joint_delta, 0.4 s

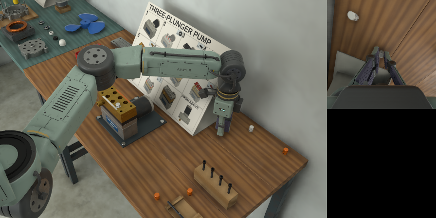R joints -40 100 96 78 -101 -86 23, 830 19 30, 0 0 -100, -86 -52 0, 11. Torso joints 617. Base. Camera 258 -492 826, 41 60 -69, 82 -57 -1

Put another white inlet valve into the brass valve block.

R478523470533485473492496 B500500500
